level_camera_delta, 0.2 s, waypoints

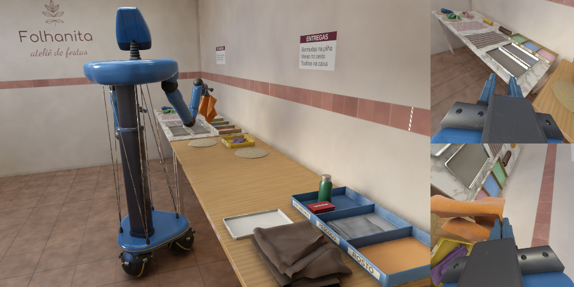R -81 319 2635, 27 52 81, 17 -85 49, 6. L -645 447 2667, 51 37 77, 83 0 -55, 29. Base. Camera 720, -1 28 96, 100 4 0

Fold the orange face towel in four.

R466501512502491499501 L500500500 B500500500
